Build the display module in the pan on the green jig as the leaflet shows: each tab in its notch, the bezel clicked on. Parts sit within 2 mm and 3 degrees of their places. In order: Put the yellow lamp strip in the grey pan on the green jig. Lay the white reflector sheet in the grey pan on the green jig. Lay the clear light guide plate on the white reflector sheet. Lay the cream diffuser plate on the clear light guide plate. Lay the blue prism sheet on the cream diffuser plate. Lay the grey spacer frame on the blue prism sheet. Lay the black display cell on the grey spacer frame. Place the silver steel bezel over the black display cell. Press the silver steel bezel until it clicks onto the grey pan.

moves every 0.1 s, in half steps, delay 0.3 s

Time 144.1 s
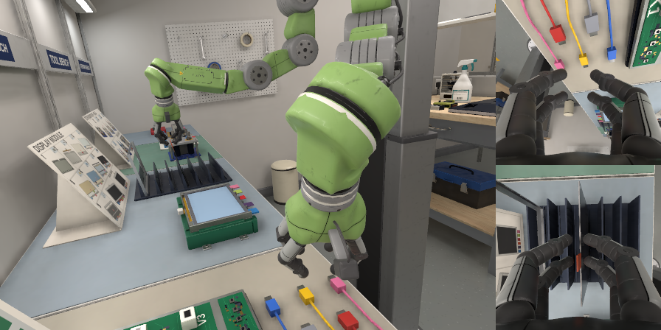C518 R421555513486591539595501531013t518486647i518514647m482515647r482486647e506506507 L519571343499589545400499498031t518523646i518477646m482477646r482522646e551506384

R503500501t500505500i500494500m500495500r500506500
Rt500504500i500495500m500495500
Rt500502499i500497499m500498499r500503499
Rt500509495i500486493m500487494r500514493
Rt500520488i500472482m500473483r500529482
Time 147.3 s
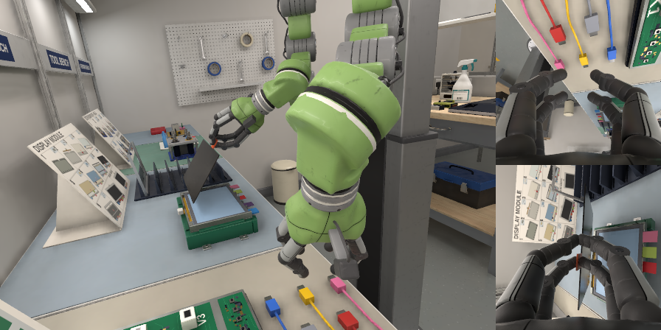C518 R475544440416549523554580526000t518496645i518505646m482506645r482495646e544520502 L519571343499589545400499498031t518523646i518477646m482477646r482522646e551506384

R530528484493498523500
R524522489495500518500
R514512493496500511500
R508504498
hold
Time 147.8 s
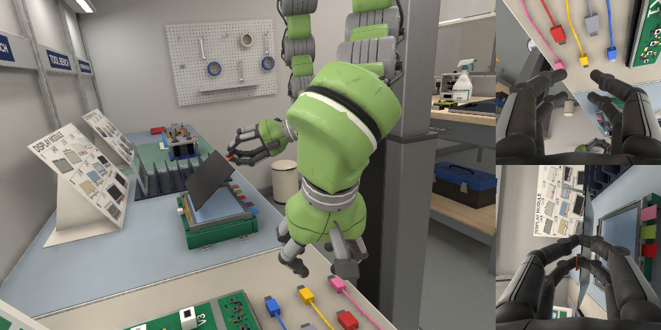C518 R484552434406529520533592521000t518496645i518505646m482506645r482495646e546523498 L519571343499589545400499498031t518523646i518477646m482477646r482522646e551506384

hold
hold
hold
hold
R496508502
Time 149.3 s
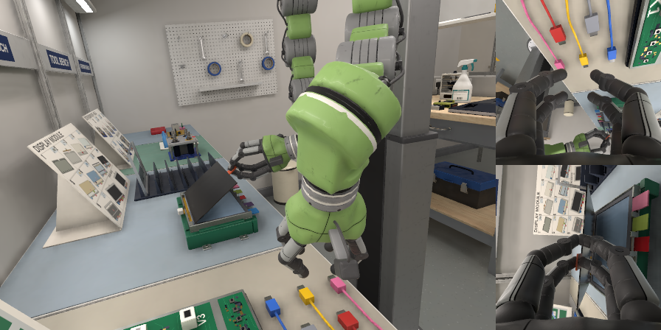C518 R483560433405527519530593519000t518496645i518505646m482506645r482495646e546524497 L519571343499589545400499498031t518523646i518477646m482477646r482522646e551506384

R516526506496502500500
R521542508492504497500
R523556511492506497500
R518558509492504497500
R514556507494502496500
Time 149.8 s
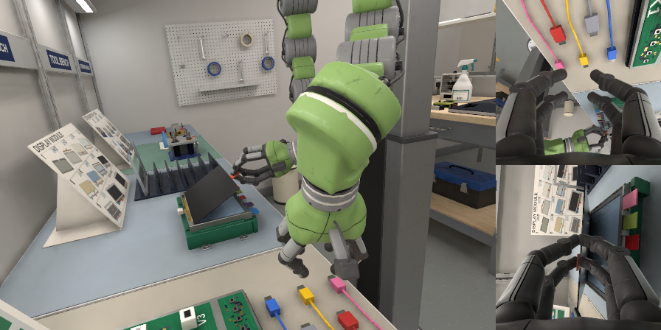C518 R486566434406527520531594516000t518496645i518505646m482506645r482495646e546524495 L519571343499589545400499498031t518523646i518477646m482477646r482522646e551506384

R511548506495502498500
R509536505
R506520504
hold
hold
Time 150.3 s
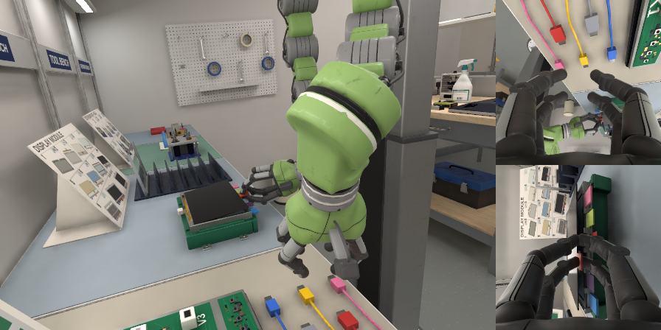C518 R489580435406529521531594511000t518496645i518505646m482508646r482496646e547525490 L519571343499589545400499498031t518523646i518477646m482477646r482522646e551506384

R501502502
R498504501
hold
R501500502501500497500m500458467
hold
hold
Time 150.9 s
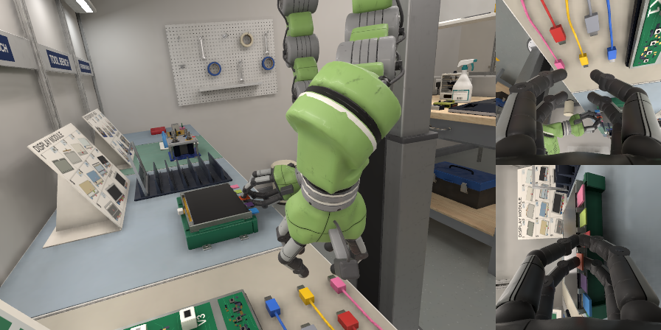C518 R489581435407529521532594510000t518496645i518505646m482508646r482496646e547525489 L519571343499589545400499498031t518523646i518477646m482477646r482522646e551506384

Rt500526482i500462471m500461471r500537471
Rt500512492i500479486m500477486r500520487
Rt500495500i500501498m500499498r500498499
Rt500489501i500510500m500507500r500489501
Ri500510501m500508500r500488501
Ri500508502m500508501r500489502
Rm500503501r500496501
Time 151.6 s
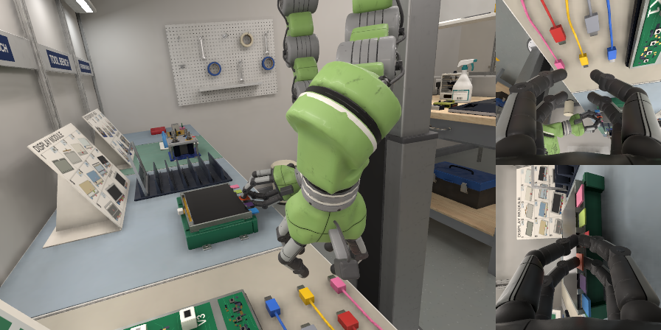C518 R489581435407530521532594511000t518493645i518506645m482509646r482494645e547525490 L519571343499589545400499498031t518523646i518477646m482477646r482522646e551506384

hold
Rm500499500r500501500
hold
R510498502r500501500
R524494504
R535480508
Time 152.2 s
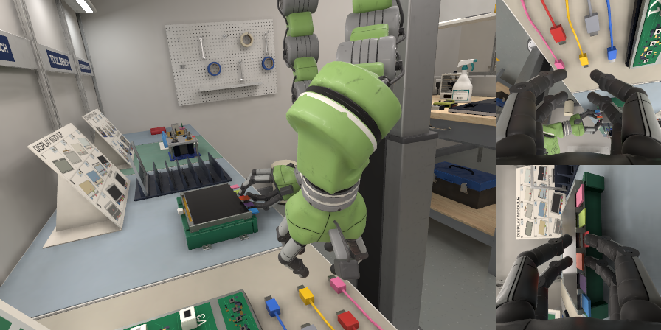C518 R489581435407530521533594511014t518485646i518515647m482516647r482484647e547525490 L519571343499589545400499498031t518523646i518477646m482477646r482522646e551506384

R538462511
R519446522498500496500
R486436535498498492500
R452442549499496485500
R427460556500494480500
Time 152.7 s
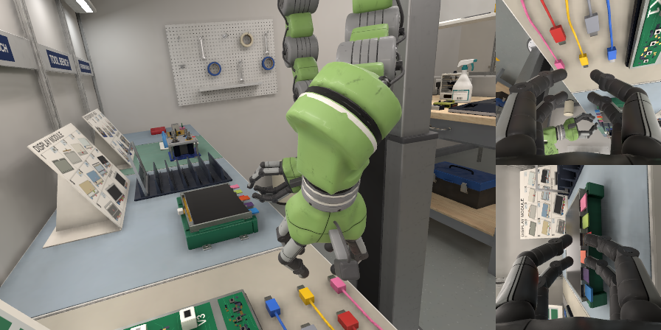C518 R496574437407532520534593510014t518485646i518515647m482516647r482484647e548525496 L519571343499589545400499498031t518523646i518477646m482477646r482522646e551506384

R414474558499492478500
R412476557499492478500
R410474558499492478500
R410474558497492479500
R411474560496492478500e520484519
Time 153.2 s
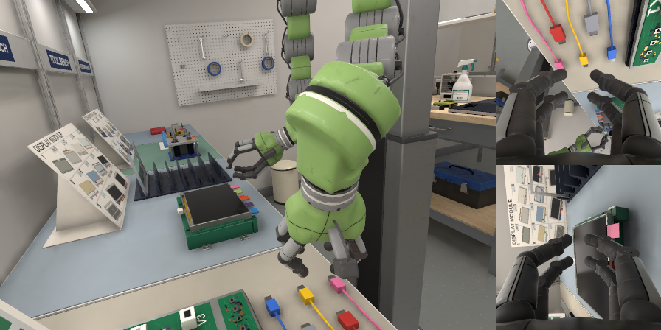C518 R477564450414549514551585512014t518485646i518515647m482516647r482484647e546525518 L519571344499589545400499498031t518523646i518477646m482477646r482522646e551506384

R407476561498490477500
R406476559498490477500
R408474559496492478500
R408474559496492478500
R408476559498492477500
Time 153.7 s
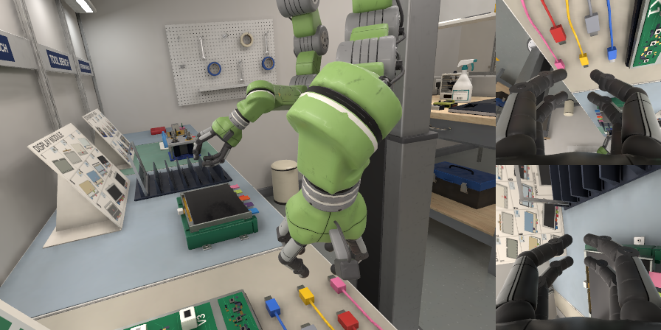C518 R452559465427568507568572516014t518485646i518515647m482516647r482484647e550521521 L519571343499589545400499498031t518523646i518477646m482477646r482522646e551506384

R408474559498492477500
R410474558498492477500
R411476560498492477500
R412476561498492477500
R411476564498490477500
